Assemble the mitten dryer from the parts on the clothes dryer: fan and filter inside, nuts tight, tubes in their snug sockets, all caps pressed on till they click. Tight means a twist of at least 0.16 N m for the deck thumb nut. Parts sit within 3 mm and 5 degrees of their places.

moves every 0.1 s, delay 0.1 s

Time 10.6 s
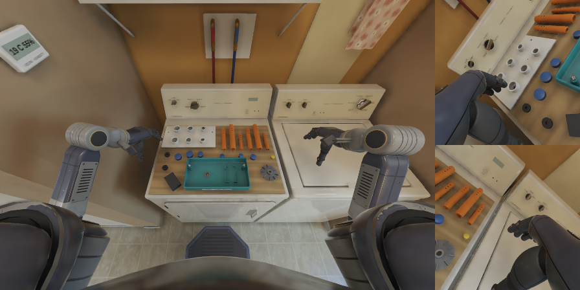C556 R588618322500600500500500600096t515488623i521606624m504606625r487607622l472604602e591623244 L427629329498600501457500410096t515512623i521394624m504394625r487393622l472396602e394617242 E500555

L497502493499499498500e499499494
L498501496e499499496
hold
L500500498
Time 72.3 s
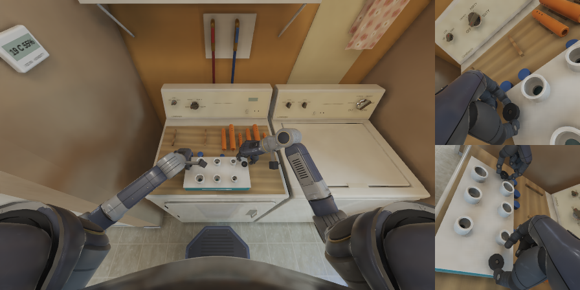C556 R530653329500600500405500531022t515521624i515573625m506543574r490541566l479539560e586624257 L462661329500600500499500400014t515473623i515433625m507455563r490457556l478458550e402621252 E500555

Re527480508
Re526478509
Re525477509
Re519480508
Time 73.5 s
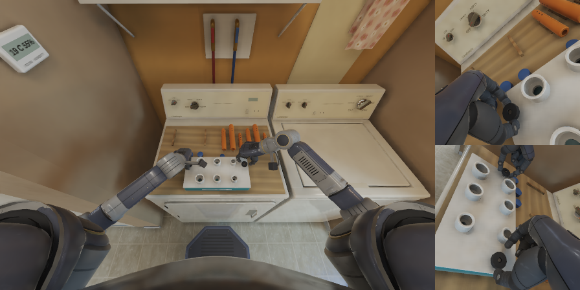C556 R530658329500600500405500531022t515521624i515573625m506543574r490541566l479539560e599614260 L462661329500600500500500400014t515473623i515433625m507455563r490457556l478458550e402621252 E500555

R500510499
R500505499
Lt499491498i502511497
R500500499
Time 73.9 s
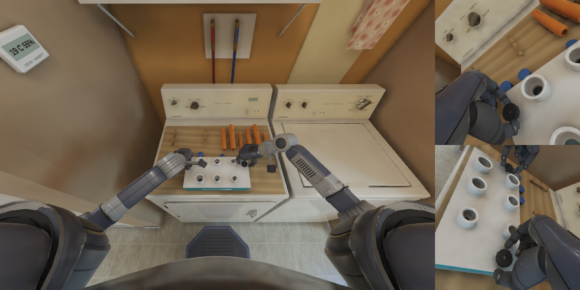C556 R530661329500600500405500531022t515521624i515573625m506543574r490541566l479539560e598615259 L462661329500600500500500400014t515473623i515433625m507455563r490457556l478458550e402621252 E500555

Rt500504500i500497500
Rt500505500i500491500
Rt500505500i500496500
Rt500504500i500495500
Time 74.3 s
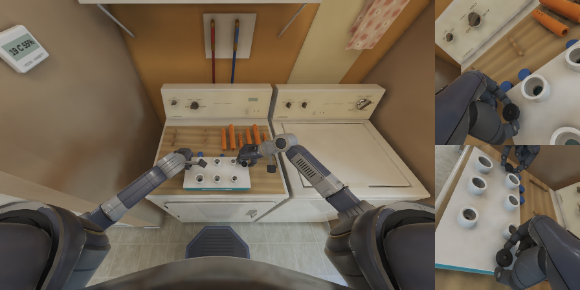C556 R530661329500600500405500531016t515525624i515568626m506543574r490541566l479539560e598615259 L462661329500600500500500400014t514473624i515434625m507455563r490457556l478458550e402621252 E500555

R500500499t500504500i500501500
Rt500500499i500499500
Rt500504499i500494499m500500499r500500499l500500499
Rt500508498i501489497m500500497r500500497l500500497
Rt501511498i502488497
Rm500500497r500500497l501500497
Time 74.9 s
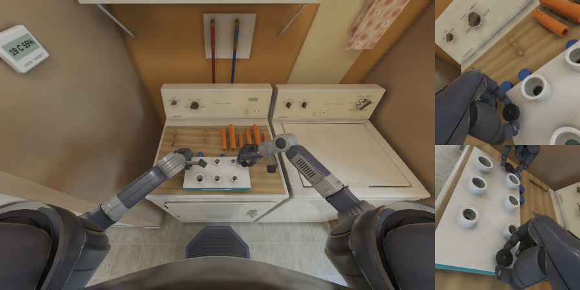C556 R530661329500600500405500531013t515527624i515567625m506543572r490541564l479539558e598615259 L462661329500600500500500400014t514473624i515434625m507455563r490457556l478458550e402621252 E500555

Rm500500497r500500497 Lt501491498
Ri501489497m500500497l501501498
Rm500500497r499500497l500500498
Rm500500497l500500498
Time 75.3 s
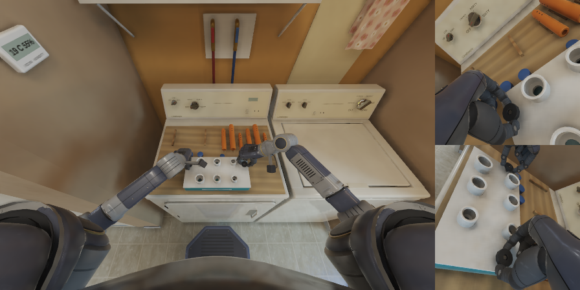C556 R530661329500600500405500531013t515527624i516567625m506543569r491540561l479540555e598615259 L462661329500600500500500400014t515473624i515434625m507455563r490457556l478458550e402621252 E500555

Rm500500497r500500497l500500498
hold
R500499499500502500500m500500497r500501498l500501498 L500500499500504500500
R500499499500505500500 L500500499500510500500
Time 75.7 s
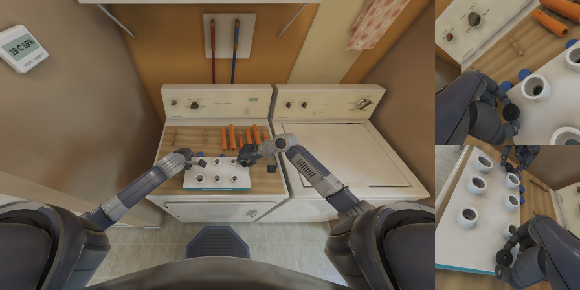C556 R530661329500600500405500531013t515527624i515567625m506543565r490540558l479540553e598615259 L462661329500600500499500400014t515473624i515434625m507455563r490457556l478458550e401621252 E500555

R500500499500513500500 L500500498500524500500
R500500499500521500500m500502499r500501499l500501499 L500501498500538500500e459458517
R500499499500523500500e494509483 L500501498500542500500
R500499499500521500500 L500500498499540499500
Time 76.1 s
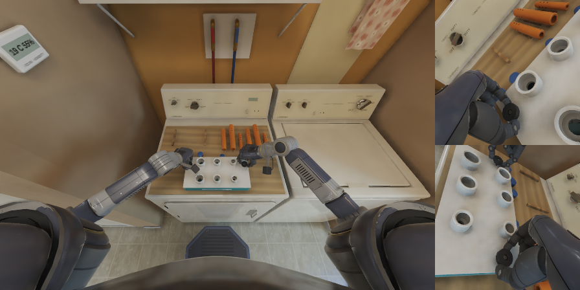C556 R530661329500600500415500552013t515527624i515567625m506545563r490542557l478541551e596618253 L462661329499600500458500409014t515473624i515433625m507455563r490457556l478458550e387605259 E500555

R500500499500519500500r499501499 L500501498499537499500
R500499499500518500500 L500500498500534499500e489449534
R500499499500517500500 L499500499500532500500e498466527
R500499499501517499500 L499501499500531500500
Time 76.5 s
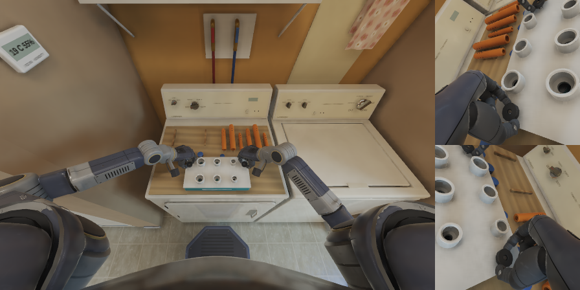C556 R530661329499600500433500574014t515527624i515566625m506545563r490542556l478542551e590623246 L462661329499600500417499445013t515472624i515433625m507455563r490457556l478458550e381584273 E500555

R500500499501518499500 L500500499500534500500e510513508
R500500499500520500500 L500500499500538500500
R500499499500522500500 L500501498499542499500
R500500499500525500500 L500501499499547500500
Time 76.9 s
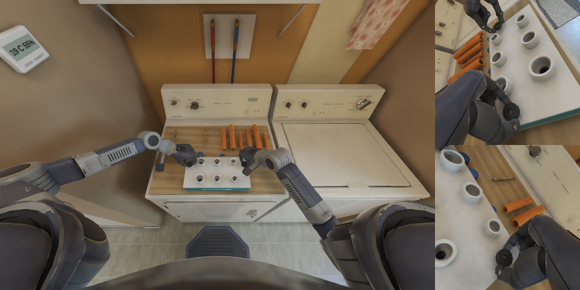C556 R530661329499600500458500591014t515527624i515566625m506545563r490542556l478542551e581629241 L462662329499600501400499495013t516472624i515433625m507455563r490457556l478458550e387589279 E500555

R500500499500527499500 L500500499500551500500
R500499499500527499500 L500500498500552500500e534494541
R500499499500527500500 L500501498500550500500
R500499499500526500500 L500501499500548501500e539490536
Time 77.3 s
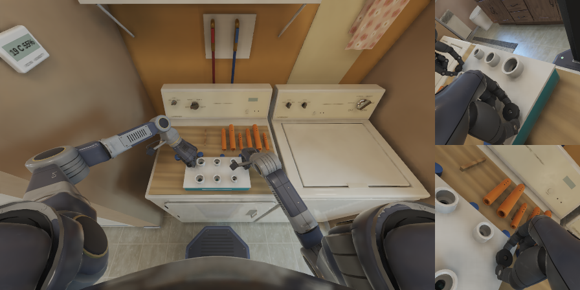C556 R530661329500600500497500600014t514527624i515566625m506545563r490542556l478542551e566634237 L463661329501600501424500565013t515472624i515433625m507455563r490457556l478458550e400588294 E500555

R500499499500520499500t503511497r500501500 L500500499500539501500
R500499499500510499500 L499500499500520501500
hold
hold
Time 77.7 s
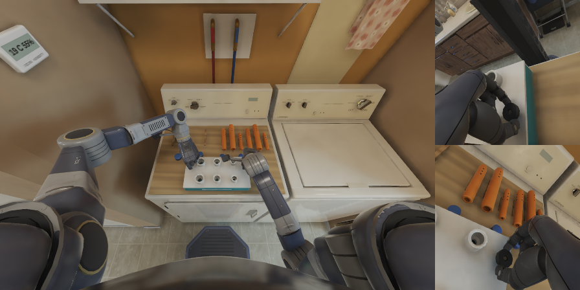C556 R530661329500600500521500598014t515527624i515566625m506545563r490543556l478542551e557635236 L462661329501600500460500592013t515472624i515433625m507455563r490457556l478458550e408585301 E500555

R501499498501498500500t502510498i501492498 L499500499500498500500t499493499i501509498
R501499497500494500500t500504499i500497499 L499500499500494500500t500498500i500503500
R500500498500479500500t500499500i500501500 L499500499500480500500t500501500i500499500e485503489
R500500498500464500500t499497500i500501500 L500501499500465500500t501502500i500498500
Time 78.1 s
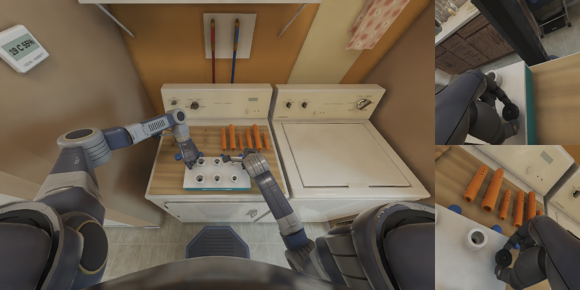C556 R530661329500600500512500599015t516527624i515567625m506545563r490543556l478542551e566634237 L462661329500600500453500588014t514473624i515432625m507455563r490457556l478458550e405586299 E500555

R501500498500455500500t499496500i500503500e554483512 L500501498500457500500t501502500e468509471
R500500498500451501500 L500499499501454500500
R500500498500450501500 L500499499501453500500e469506464
R501499499500450501500m500499503r500499502l500499501e547465537 L501499499500453500500
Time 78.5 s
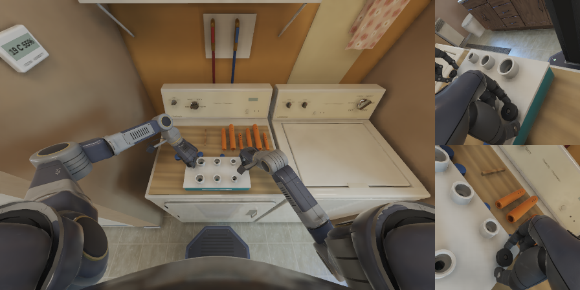C556 R530661329501600500447500585020t515523624i515570625m506545563r490543556l478542551e590623246 L462662329499600501409499541018t515475624i515430625m507455563r490457556l478458550e391589285 E500555

R501499500500452501500m500499504 L501499499500454499500
R500498500500454501500l500500502 L500499499500456499500e480495473
R500498500500457501500r500500502l501500501 L499499498500459500500t500501500m500501502r500501501l500501501
R500498500500461501500m500500501l501500501 L500500498500463500500e492503481
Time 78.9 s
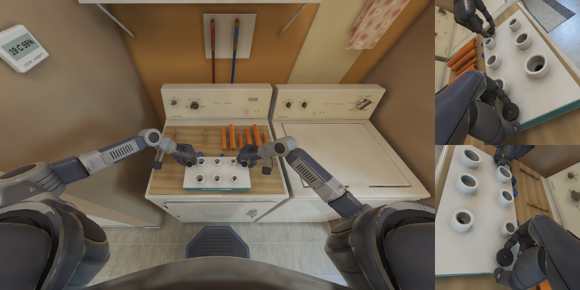C556 R530661329501600500404501529020t515522624i515570625m506544566r490542558l478541552e600611263 L462662329499600500403499474017t515475624i515430625m507455563r490457556l478458550e382587273 E500555

R499499499500464501500m500499504r500500503l500500503 L501499499500466500500e498519478
R499500499500464501500i500501500m500499505r500500503l500498505 L501499499501466500500r500500501
R500500499500462500500m500500505 L500499499501464500500
R500499499500460500500m500500502r500500502l500500502 L500500499500461500500m500500501r500500501l501500501
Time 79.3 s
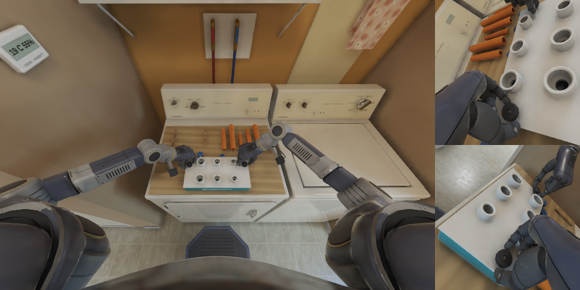C556 R530661329500600500404500473020t515522624i515571625m506543571r490542562l478540556e597605278 L463662328500600500430499429018t515476624i515430625m507456565r490458557l478459551e384599262 E500555

R500500499500458500500m500500502r500500502l501500502 L500500500500458501500t500501500i500499500m500500503r500500502l500500502
R501500499500457500500t500503500i500497500m500500502r500498504l501500502e475480539 L499499500501457501500t500498500i500503500m500501510r500502508l501502508
R501499499500468500500t500505500i500496500 L499499500501468501500t500496500i500505500
R500499500500483500500i500495500 L499500499500484501500
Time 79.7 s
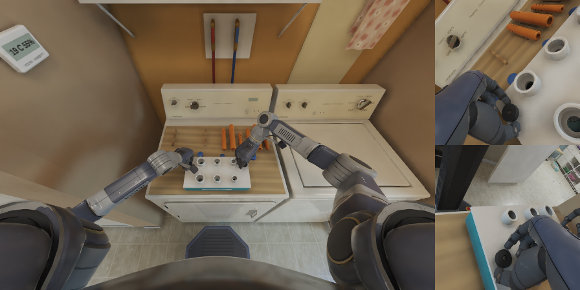C556 R530661329500600500438500422018t515524624i515570625m507543573r490541565l479539559e588598293 L463661329501600500483501401016t515475624i515431625m507457571r490460563l479461557e398619251 E500555

R500500499500496500500t500501500i500495500 L500501498499497501500t500499500i500501500
R500500498500507500500t500501500i500498500 L500501499500506501500t501495499i501505499m500500499r500500499l500500499
R500500498500524500500t501506499i501495499m500500499r500500498l500500499 L500501499500522501500t502491498i502509497m500500497r500500497l500500497
R500500499500539499500t501511497i501491497m500500497r500500497l501500497e522514470 L500501498499537500500t501490498i501510497l501500497
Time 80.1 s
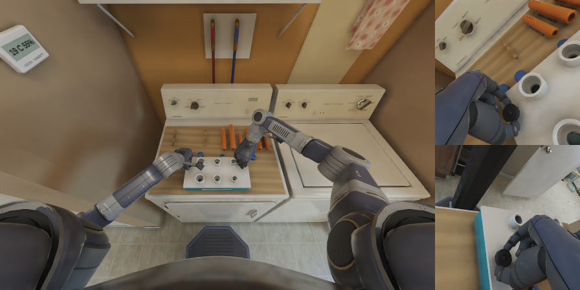C556 R530661329500600500437499422015t515525625i515567626m507543574r490540566l479539559e590600290 L463662329500600500482500402014t515474624i515434625m507457574r490460565l479461559e395616253 E500555

R500500499500543500500t502512497r500500497 L500501498499541500500t500489497i501510497m500500497r500500497l501499497
R500499499500540500500t502513497i501490497m500500497r500500497l501501497 L500500498500539500500t500490498m500500497r500500497
R500499499500538500500m500500497r500500497e515515465 L500500498500537499500i502511498m500500497l500500498
R500499499501537500500m500500497r500500497l500500498 L499500498500535499500m500500497r500500497l500500498
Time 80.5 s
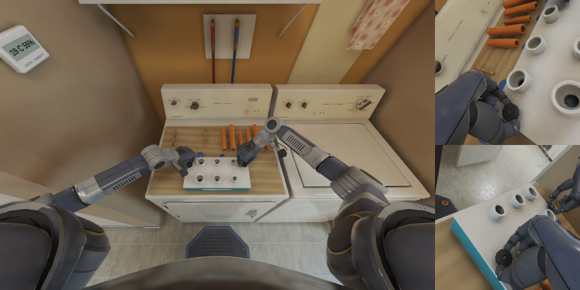C556 R530661329500600499404500474013t514527624i515566625m507543570r490540562l479540556e598607275 L462662328499600500430499428013t516473624i515434625m507457570r490460561l479460555e382593266 E500555

R500499498501535500500m500500497r500500497l500500498 L499500499500534500500e499472526
R501500498500535500500 L499500500500534500500m500500497r500499497l500499498
R500500498500539500500m500500497r500501497l500501498 L499500499500538499500
R500500498500542500500 L500501499500541499500t499491498m500500497l500499498
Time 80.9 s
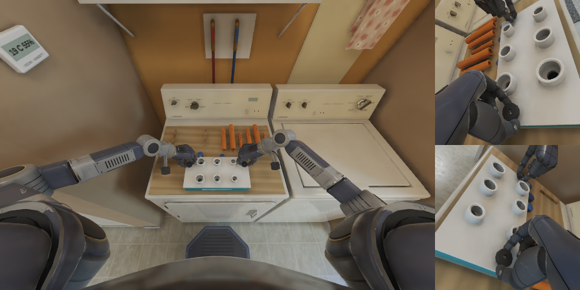C556 R530661329500600500404500528012t514528624i515567625m507544567r490540559l479540553e599614259 L462662329499600501404499472012t516472624i515433626m507456566r490460558l479460553e383587275 E500555

R500500498500545500500t503510498m500500497l500501498 L500501499499544500500r499499499e521506528
R500500499500548500500 L500500498499547500500
R499500499500549499500m500501498r500501499l500501499 L500500499500548500500t499492498m500499499r500498499l500499499e530496538
R499500499500550499500 L499501499500548500500
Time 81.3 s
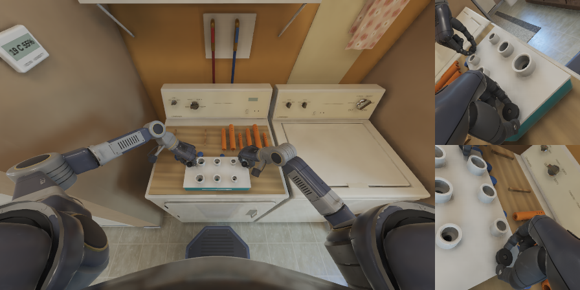C556 R530661329499600500445499583013t515528624i515567625m507544563r490541557l478541551e587626243 L462662329500600501408500539013t515472624i515433626m507456564r490459557l478459551e394588288 E500555

R500500499500549499500 L499500499499547500500e536490536
R500500499500548499500t502511497m500501500r499502499 L499500499499546500500
R500500498500536499500 L500500499500534500500
R500500497499516499500 L500500499500515501500
